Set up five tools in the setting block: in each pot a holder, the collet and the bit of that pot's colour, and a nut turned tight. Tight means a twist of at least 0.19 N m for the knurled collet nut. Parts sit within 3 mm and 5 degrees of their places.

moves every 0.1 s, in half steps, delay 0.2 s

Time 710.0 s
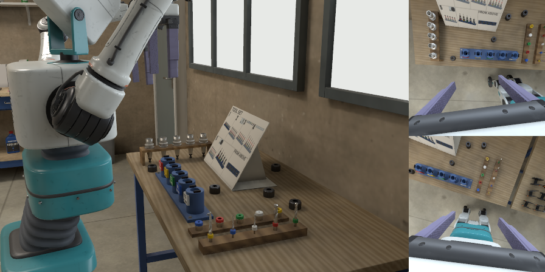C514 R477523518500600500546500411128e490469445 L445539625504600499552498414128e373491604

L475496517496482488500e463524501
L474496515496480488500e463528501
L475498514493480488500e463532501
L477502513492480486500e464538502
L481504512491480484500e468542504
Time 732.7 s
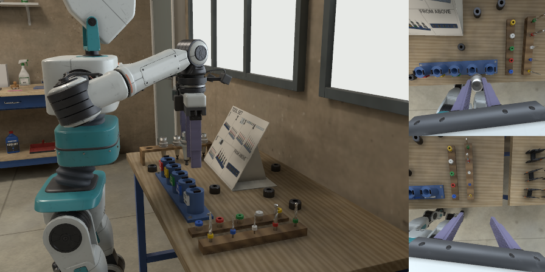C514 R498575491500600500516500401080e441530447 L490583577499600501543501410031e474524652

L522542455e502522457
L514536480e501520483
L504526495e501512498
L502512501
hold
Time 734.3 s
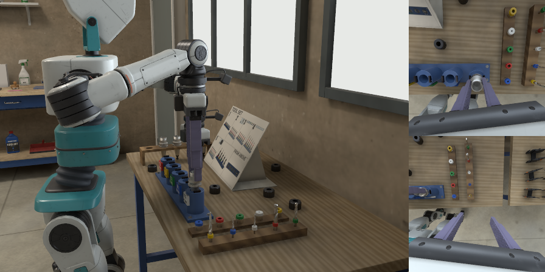C514 R498575491500600500516500401080e441530447 L496614564500600500546500411031e476539636

hold
L499506502500504500500
L499506502502516501500e500494500
L497506501502530501500
L497506501502536501500
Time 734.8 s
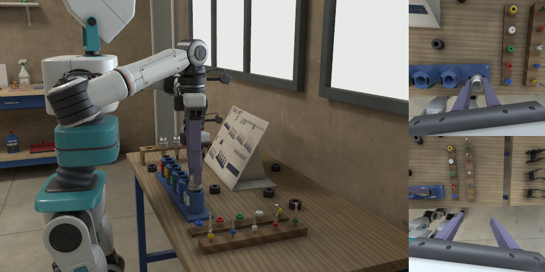C514 R498575491500600500516500401080e441530447 L496616564500600499543499410031e476541637

L497506501502538501500
L498504499502536501500
L499504502502536501500
L499502502500536500500
L499500502500536500500
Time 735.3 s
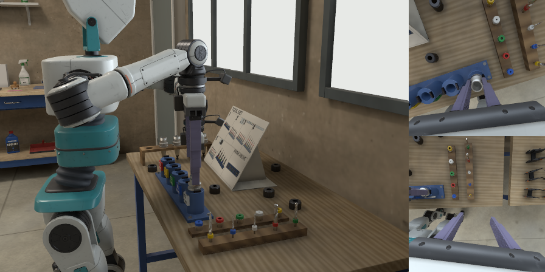C514 R498575491500600500516500401080e441530447 L496616564500600500511500401031e476540636

L499496502500536500500
L499496502502538501500e500492496
L500496500500490500500
hold
hold
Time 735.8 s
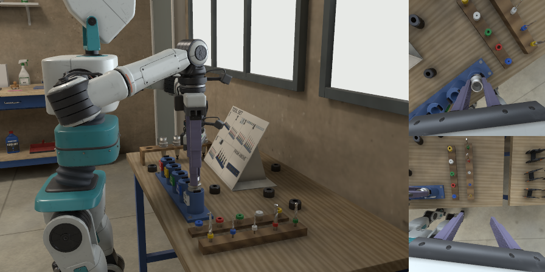C514 R498575491500600500516500401080e441529447 L496617564500600500484500401032e476541636

hold
hold
L498500499
L497504501502498501522
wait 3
L500504500
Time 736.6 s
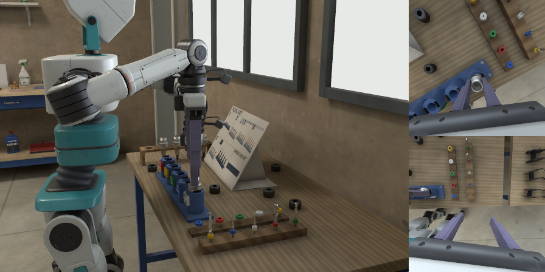C514 R498575491500600500516500401080e441529447 L496617564500600500493500400032e475541636

hold
hold
hold
L498470504
L495440511
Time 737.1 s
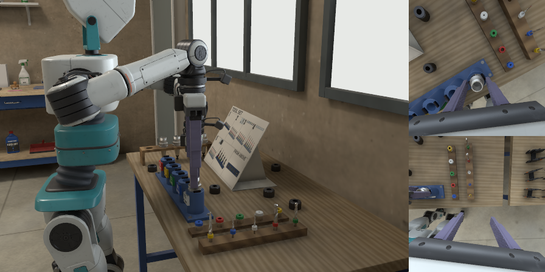C514 R498575491500600500516500401080e441529447 L496617564500600500493500400054e475541636

L490430537500498500500
L481434566500496500500
L476448588500496500500
L472462597500496500500
L470474601501494503500e477480599
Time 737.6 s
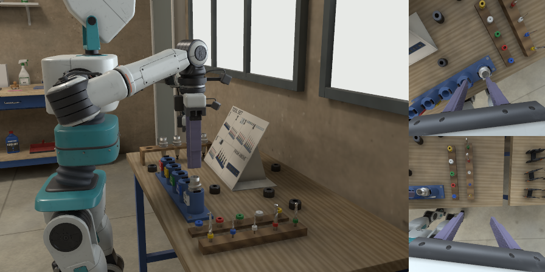C514 R498575491500600500516500401080e441529447 L492602574501600500495500400054e476534645

L470482601
L469486602501496503500
L468490604501494503500
L470494605
L470494605502496501500
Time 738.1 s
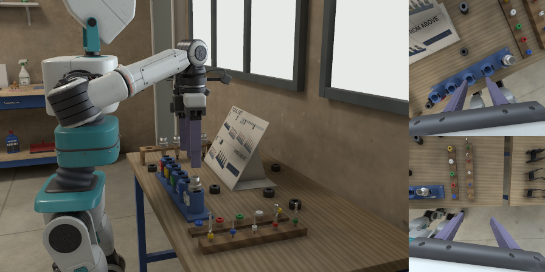C514 R498575491500600500516500401080e441530447 L484596602501600499499499400054e468530673

L468496604502494501500
L468496604e418494584
L468496604501496503500
L471496603502496501500
L469496602502496501500
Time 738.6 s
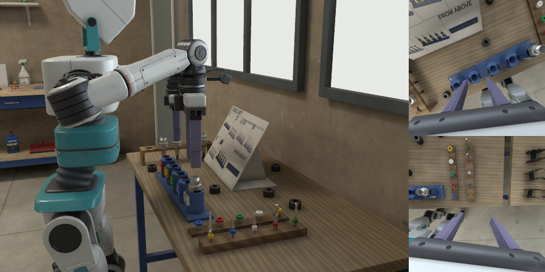C514 R498575491500600500516500401080e441530447 L476594631501600499504499400054e449530699

L468496604501494503500
L468496604
L469496602502496501500
L471496603502494501500
L471496603
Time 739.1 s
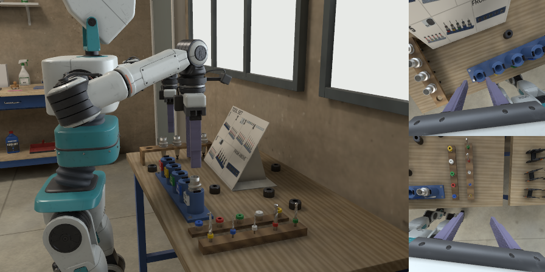C514 R498575491500600500516500401080e441530447 L467593660500600499508499400054e420532715

L471500603502496501500
L471502603503494499500
L469508602
L469514602502496501500
L471524599502494501500
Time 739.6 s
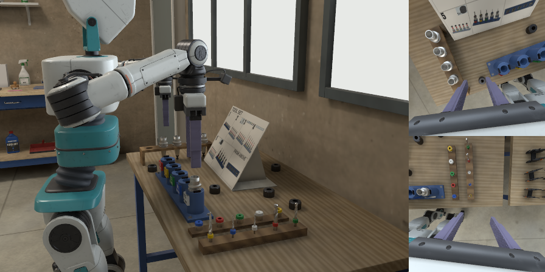C514 R498575491500600500516500401080e441530447 L459593689500600499512499401054e392534718

Re501500498 L474534591e456508491
L480548570502496501500
L489554543
L493546521
L498532505
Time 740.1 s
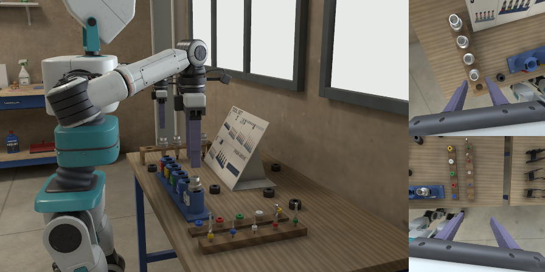C514 R498575491500600500516500401080e441530447 L452602712499600499516499401054e378535715

L500516500
hold
hold
hold
hold
L505526498
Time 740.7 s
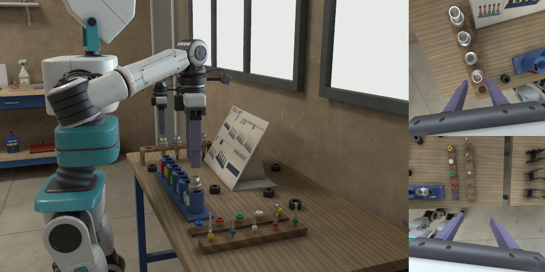C514 R498575491500600500516500401080e441530447 L451608714500600500516500401054e377535715

L511550496
L507548499
L502536501
L500522500
L500512500
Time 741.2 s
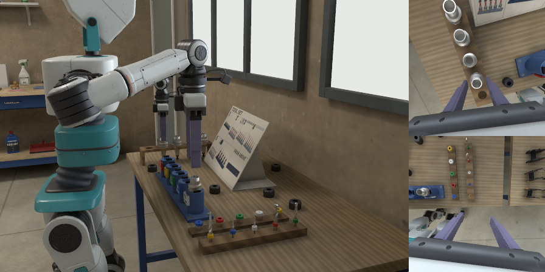C514 R498575491500600500516500401080e441530447 L453617713499600500516500401054e380535716

hold
hold
L500500500500500500460
L500500500500500500460
L500500500500500500460
L500500500500500500460
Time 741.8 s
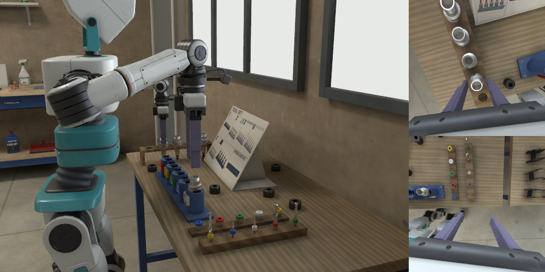C514 R498575491500600500516500401080e441530447 L453620713499600500516500401054e380535716

L501500498500500500490
L501500498500500500490
L500500500500500500490
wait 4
L501472498
L501440498
L501412498501496498500
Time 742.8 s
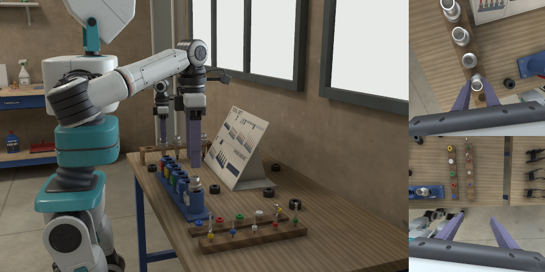C514 R498575491500600500516500401080e441530447 L453619713499600500516500401032e380535716

L502398496500494500500
L507396484500494500500
L516402470500494500500
L525418450500494500500
L532436429500494500500
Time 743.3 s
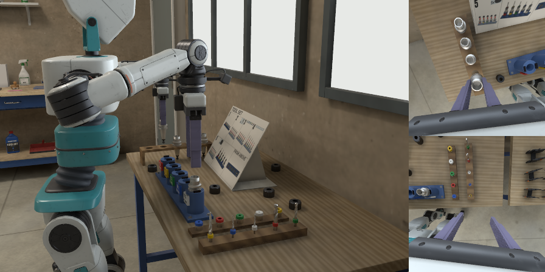C514 R498575491500600500516500401080e441530447 L454594711500600500521500402032e379534715

L538458416500494500500
L540476411
L542490407498496499500
Re499500502 L543496405498494499500e582486498
L543496405500494500500e587482493
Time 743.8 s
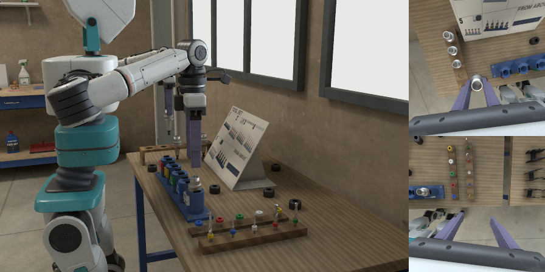C514 R498575491500600500516500401080e441530447 L464582690499600500525501403032e395533718

L543494405500494500500e592486486
L539498404498494499500e590488479
L536498405498494499500e588490474
L533496403498494499500e587486467
L529496401498494499500
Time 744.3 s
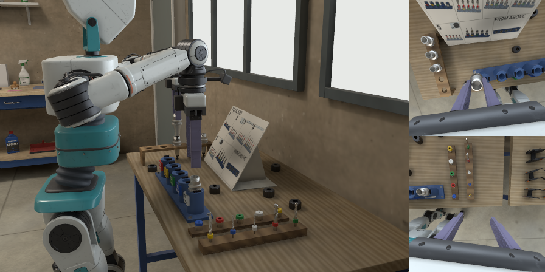C514 R498575491500600500516500401080e441530447 L475582663499600501531501405032e420529715

L525496401500494500500
L523496401500494500500
L519496399499494497500
L516496397499494497500
L513496398498494499500e567486429
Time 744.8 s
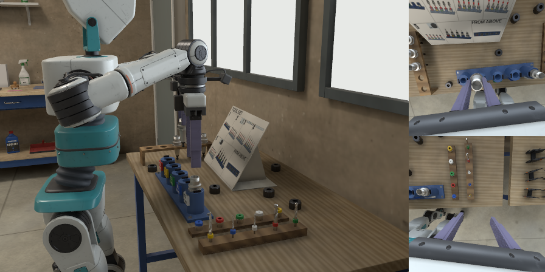C514 R498575491500600500516500401080e441530447 L482582636499600501537501407032e445526702

L513496398498494499500e561482424
L513498398498494499500e556488420
L512500400500496500500e550488413
L512508400500496500500
L512516405498494499500
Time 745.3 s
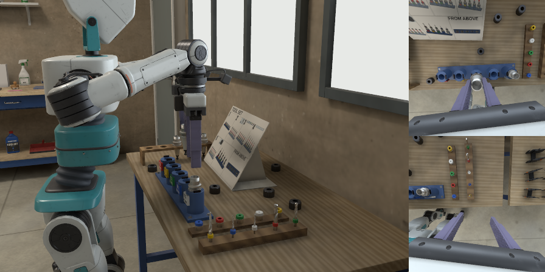C514 R498575491500600500516500401080e441530447 L486582607500600501542501409032e464523681

L510532425498494499500
L506542452
L504538477498498499500
L502526495
L500512500
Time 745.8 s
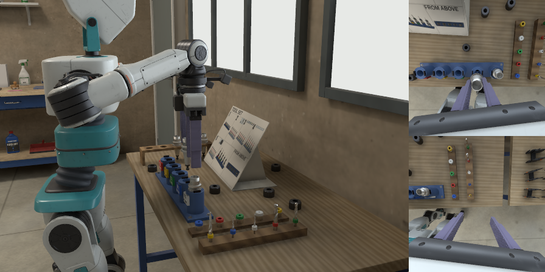C514 R498575491500600500516500401080e441530447 L489590587500600501546501411032e473525660

L499502502
hold
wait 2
L494530499
L489564500
L494578499
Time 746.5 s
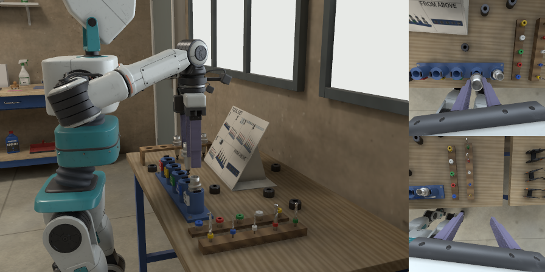C514 R498575491500600500516500401080e441530447 L489593587500600500546500411032e473527660

L498572499e503530499
L500556500
L500536500
L499520502
L499512502
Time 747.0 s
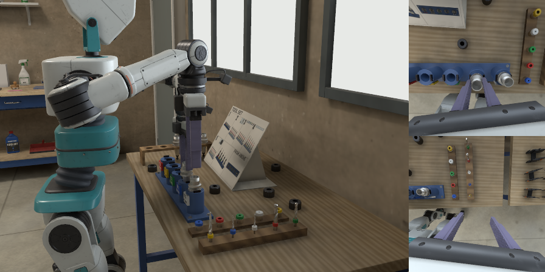C514 R498575491500600500516500401080e441530447 L488612587500600500546500411032e473536660

L500504500
L498502499500502500500
L498502499500516500500
L500502500500530500500
L500502500500534500500
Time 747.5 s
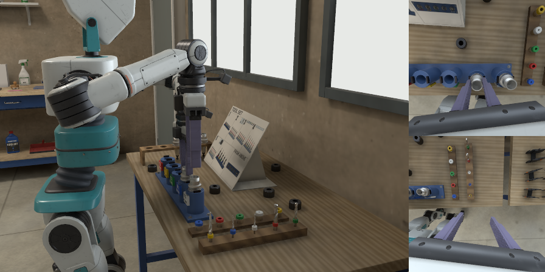C514 R498575491500600500516500401080e441530447 L488615587500600500546500411032e473538660

L500498500500536500500
L500496500500536500500
L499496502500536500500
L500498500500488500500
L500498500
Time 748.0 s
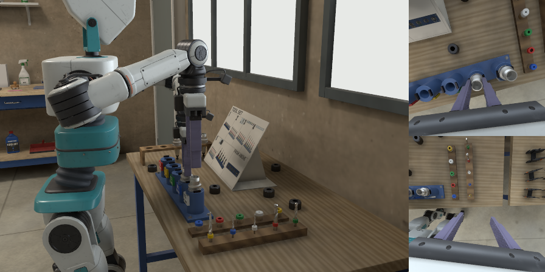C514 R498575491500600500516500401080e441530447 L488616586500600500517500401031e473539660

hold
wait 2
L498498499500496500500
L498504499500498500523
hold
hold
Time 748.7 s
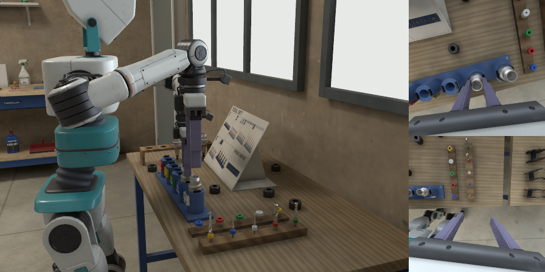C514 R498575491500600500516500401080e441530447 L488616587500600500521500402031e473539660

hold
hold
hold
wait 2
L500470504
L499442513
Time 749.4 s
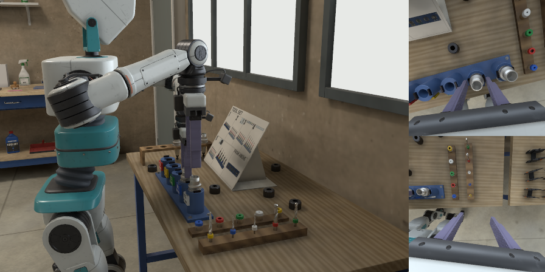C514 R498575491500600500516500401080e441530447 L487617586500600500521500402054e473539660

L493432539
L488438569e477462566
L487450588e466466581
L484466598502502501500
L484478603
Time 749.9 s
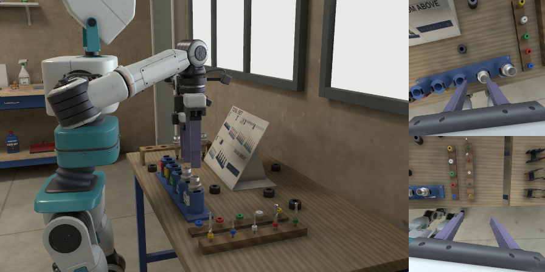C514 R498575491500600500516500401080e441530447 L486603595500600500522500402054e470532669

L485486605
L485492607
L484494604501502503500
L484498604e419502573
L484500604e413498566
